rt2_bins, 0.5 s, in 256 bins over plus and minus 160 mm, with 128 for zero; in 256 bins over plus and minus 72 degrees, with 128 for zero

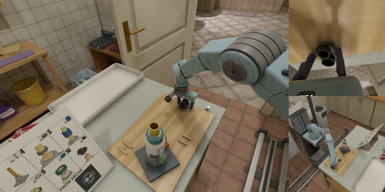R 644 -216 31, 0 -1 -100, 100 0 0, 58. Camera 411 306 603, 50 -54 -68, -79 -61 -9

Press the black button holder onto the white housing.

0 126 128 125 128 128 127 191
